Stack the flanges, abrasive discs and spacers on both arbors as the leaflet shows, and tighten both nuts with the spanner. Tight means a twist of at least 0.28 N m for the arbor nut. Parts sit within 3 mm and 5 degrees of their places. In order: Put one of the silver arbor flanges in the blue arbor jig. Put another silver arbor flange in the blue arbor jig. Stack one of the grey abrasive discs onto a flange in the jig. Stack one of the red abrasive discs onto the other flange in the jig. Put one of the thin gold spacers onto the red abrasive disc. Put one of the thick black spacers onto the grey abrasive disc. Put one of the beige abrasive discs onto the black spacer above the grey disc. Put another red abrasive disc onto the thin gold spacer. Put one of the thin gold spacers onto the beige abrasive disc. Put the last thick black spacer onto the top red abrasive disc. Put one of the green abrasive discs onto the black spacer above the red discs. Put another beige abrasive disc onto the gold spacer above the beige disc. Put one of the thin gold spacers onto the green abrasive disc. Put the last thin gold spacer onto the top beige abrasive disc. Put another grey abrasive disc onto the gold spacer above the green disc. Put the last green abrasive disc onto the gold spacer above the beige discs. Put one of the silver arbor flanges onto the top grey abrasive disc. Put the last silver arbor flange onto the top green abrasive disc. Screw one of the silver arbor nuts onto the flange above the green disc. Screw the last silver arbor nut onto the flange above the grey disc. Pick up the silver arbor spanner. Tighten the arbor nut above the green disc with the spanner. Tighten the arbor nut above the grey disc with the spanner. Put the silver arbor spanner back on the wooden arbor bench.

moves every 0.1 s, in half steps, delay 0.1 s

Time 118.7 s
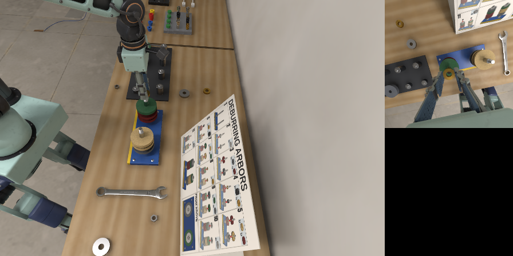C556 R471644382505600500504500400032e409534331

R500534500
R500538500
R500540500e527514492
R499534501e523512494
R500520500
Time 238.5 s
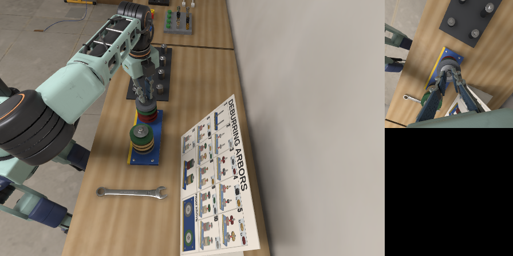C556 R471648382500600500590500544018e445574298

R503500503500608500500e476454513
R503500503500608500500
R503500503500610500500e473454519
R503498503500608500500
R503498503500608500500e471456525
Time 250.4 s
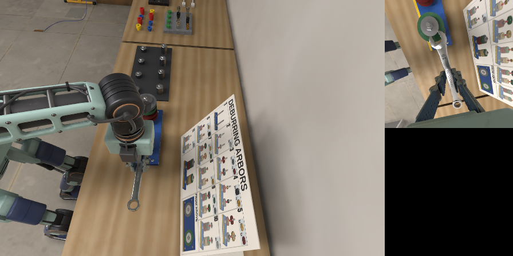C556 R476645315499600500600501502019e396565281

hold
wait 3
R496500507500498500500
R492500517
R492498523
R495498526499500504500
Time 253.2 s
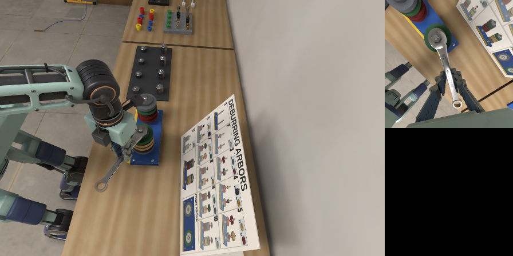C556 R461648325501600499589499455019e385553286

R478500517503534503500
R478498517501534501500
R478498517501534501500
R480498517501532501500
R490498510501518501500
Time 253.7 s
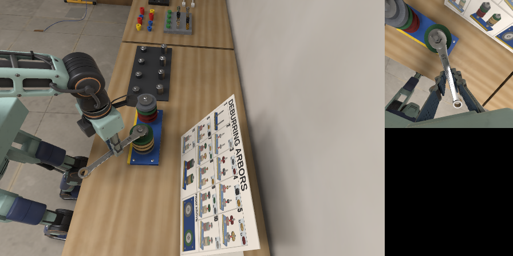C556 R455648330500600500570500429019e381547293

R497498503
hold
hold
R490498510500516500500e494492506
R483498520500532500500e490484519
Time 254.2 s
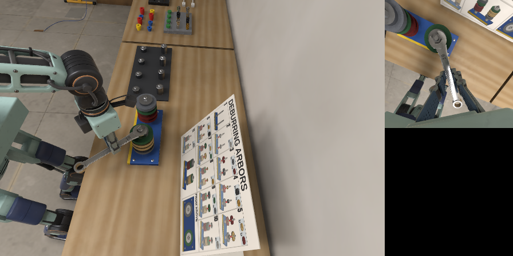C556 R454648331500600500565500424019e381546293

R482498524500538500500e489480526
R486500523501534499500
R492498514501520501500
R499498504501508501500
hold
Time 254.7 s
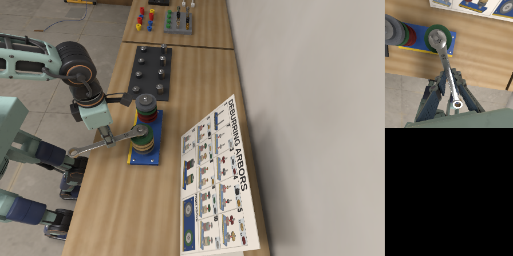C556 R450648337500600500543500410019e379542299

hold
R495500511500516500500
R489500523500532500500
R489498528500536500500
R492498526500534500500
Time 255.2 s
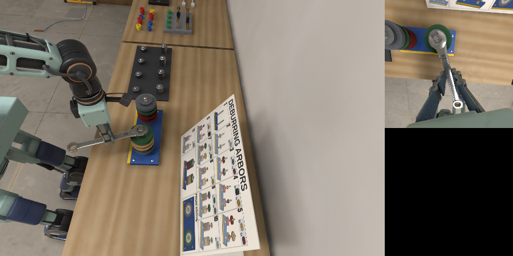C556 R448648340500600499529499404019e379540304

R496498516501522499500
R499498507503510500500
hold
hold
R501500499501498499500
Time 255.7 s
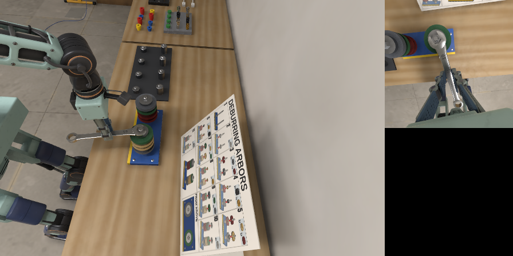C556 R448647342499600499519499402019e379539306

R500500492501490499500
R491498486e487502485
R480496486e477496492
R474494486e472488503
R474490486500500500500e469486506
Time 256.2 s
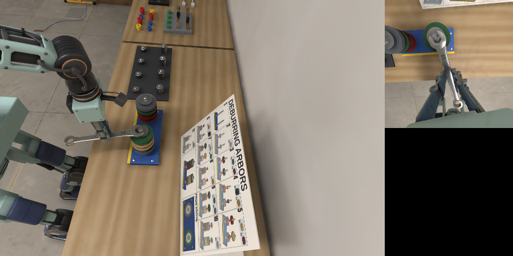C556 R445647340500600500523500403019e374538304

R484468490500494500500e468486508
R497444500500486500500
R517444520499464501500
R535464536499440501500
R549498550499428501500
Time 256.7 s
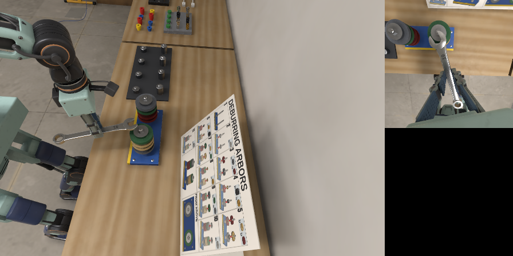C556 R445637341500600500542499409019e373538303

R552526556500428500500e596552473
R542542546500442500500
R527542529501458499500
R513526515503478497500
hold
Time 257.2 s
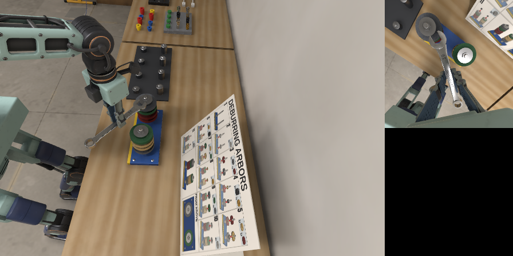C556 R456644352499600500582500443019e391549299

hold
R499498499500500500500
hold
R500498500
hold
hold
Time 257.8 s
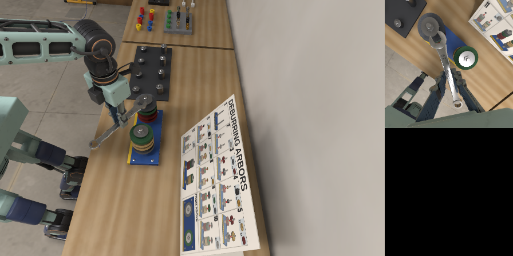C556 R456645352500600500583500444019e391548299

hold
hold
hold
R501498499
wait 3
R500502508
R502504518
R505502524
R509500525501500504500
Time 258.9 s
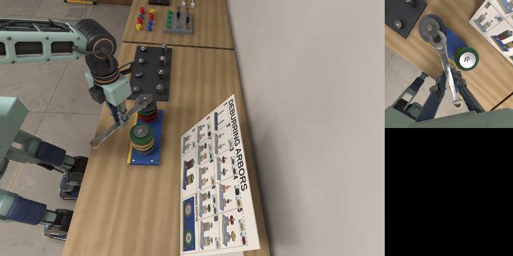C556 R456645354500600500583500444019e393549300

R512498522504500510500
R513500518506500514500
R510502513504500513500
R506506508503500508500
R499504507501500504500
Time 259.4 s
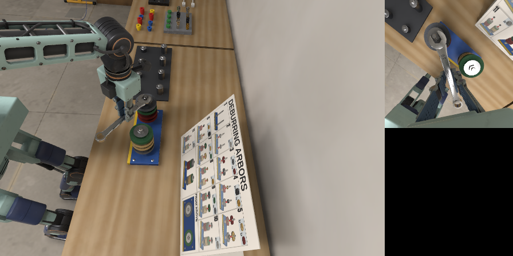C556 R459646359490599503582510444019e402555301

R496500504
R492500506499502501500
R490500507499504501500
R489502509499510499500
R485502510500514497500
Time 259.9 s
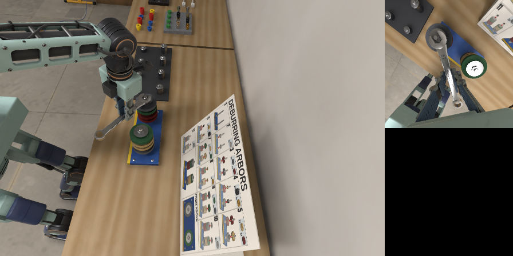C556 R458646361489599504580511441019e400553302

R483502509497516497500
R485500510499516499500
R486498514499518499500e492492506
R485500516500520500500e490492507
R483502517500522497500e485486513
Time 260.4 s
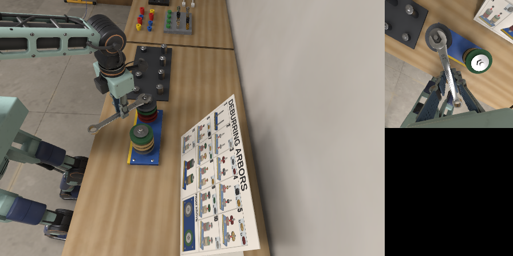C556 R453647364494600503566507426019e396549305

R485502519499524496500
R485504521496526493500
R486504523494528492500
R486504523496532496500
R488502524500534500500
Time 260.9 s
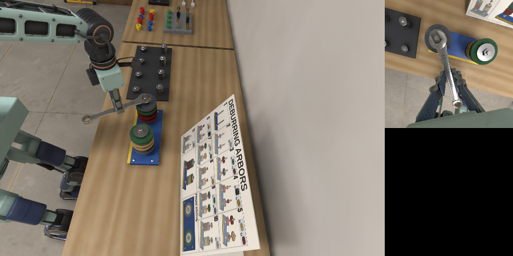C556 R450648370501600499547499412019e391543314

R489500526503534503500
R491498527501536501500
R492500528501536501500
R495500528503536500500
R496498527503534500500e506498517
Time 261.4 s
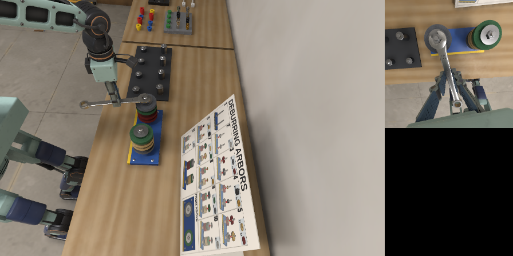C556 R447648377500600499514499401019e391541321

R498498528503534500500e509500517
R500498528503536500500e507502521
R502498530501536499500
R503500528501536499500
R506498528503536500500
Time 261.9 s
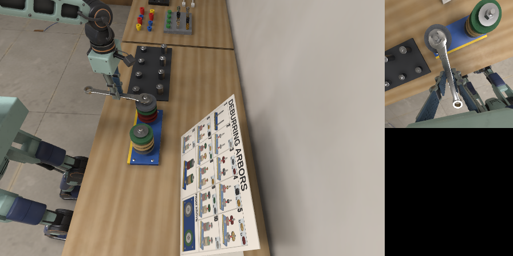C556 R447648386500600499481499402019e393541327

R508498527501536501500
R509500525500534500500
R506500514501522499500
hold
hold
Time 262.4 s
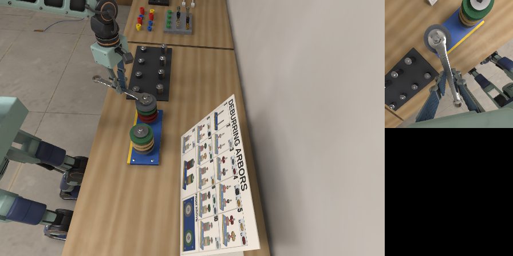C556 R448648391500600500458499409019e395542331

R500500497501498499500
R496500493501492499500
R487498493500492500500
R476494499
R470494502
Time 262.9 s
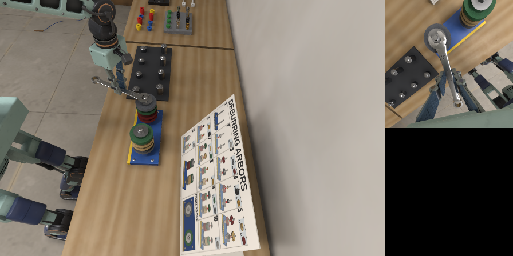C556 R446648390500600500462500407019e392541331

R472490503e482490496
R486466492
R502444474499498501500
R517442445500492500500
R530454417500488500500
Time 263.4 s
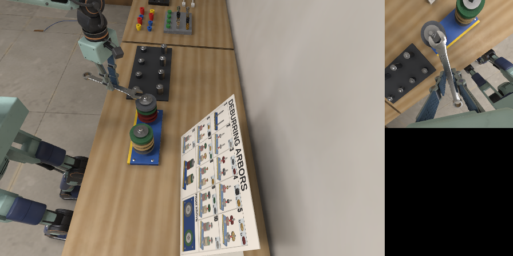C556 R443639387500600500464500407019e384536328

R534470399499488501500
R535484395499490501500e484498462
R535496395500490500500
R536504393499488499500
R535514398497488500500
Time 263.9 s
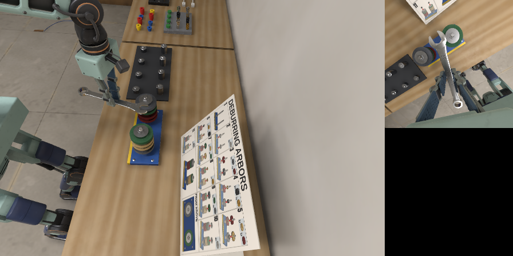C556 R452634359500600501474501403019e379535318

R534522399497488500500
R534530399499488499500e516518452
R532538403499488499500
R531548405500488500500
R530558412500490500500
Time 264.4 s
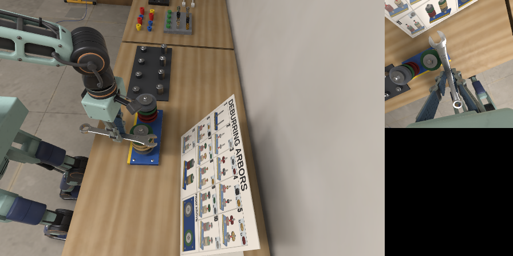C556 R460642332499600500486500401019e384541305

R528568419499488499500
R524578429499488499500
R519588440499488499500e535546456
R515596456499488499500e535550458
R509600470499490499500e538548467
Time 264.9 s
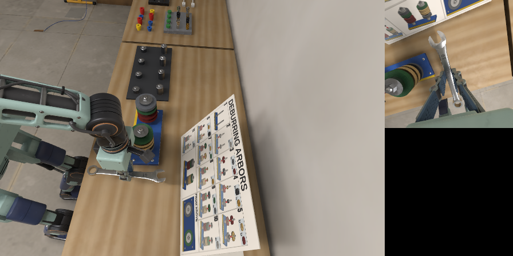C556 R467664312499600500497500400019e393554293

R507594484499490499500
R503574494
R500552500
R500524500
R500506500500498500500
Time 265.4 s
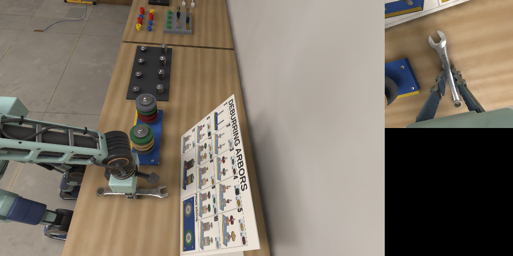C556 R468684309500600500503500400019e400562289

R500498500
hold
R499500501501500499531
hold
R500500500
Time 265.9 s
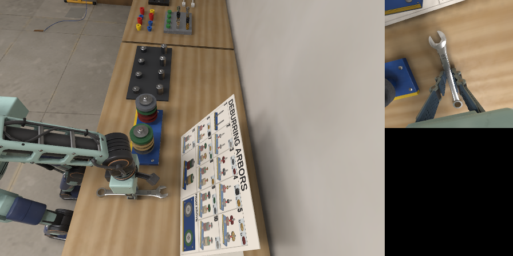C556 R468684309500600500503500400021e400562289

hold
hold
R500500500
hold
hold
R500464500
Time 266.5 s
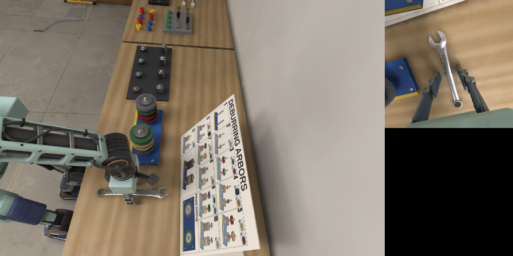C556 R468684309500600500503500400050e400562289

R500426500
R500402500e462460511
R500398500499500501530e461462512
R501392499e461462515
R499396501e464466518
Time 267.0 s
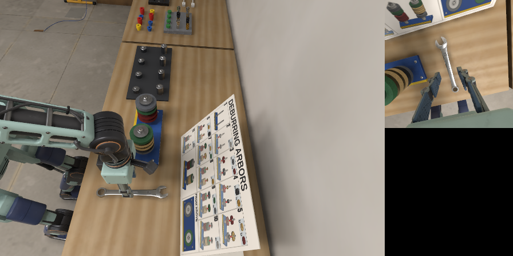C556 R468659309500600499503499400059e390551293

R500410500
R500432500
R500464500
R500488500
hold
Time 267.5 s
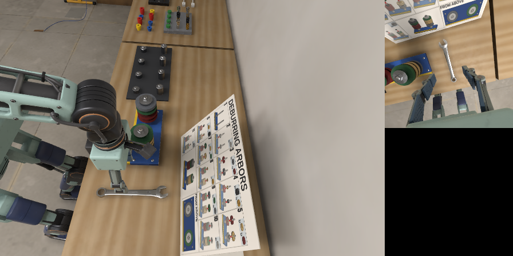C556 R468644309500600500503500400080e385547296

hold
hold
hold
hold
hold
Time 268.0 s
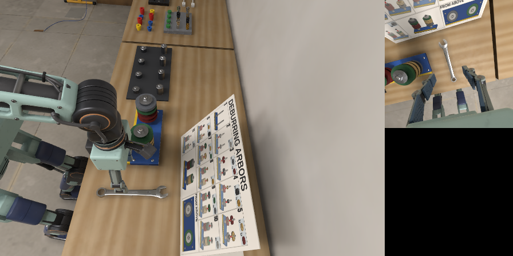C556 R468644309500600500503500400080e385547296

hold
hold
hold
hold
hold
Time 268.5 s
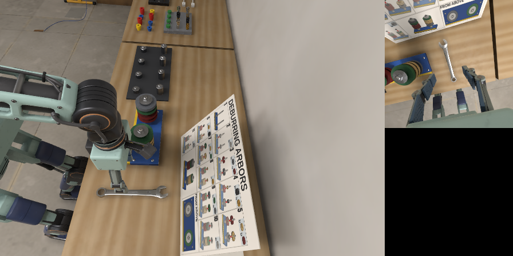C556 R468644309500600500503500400080e386547296

done
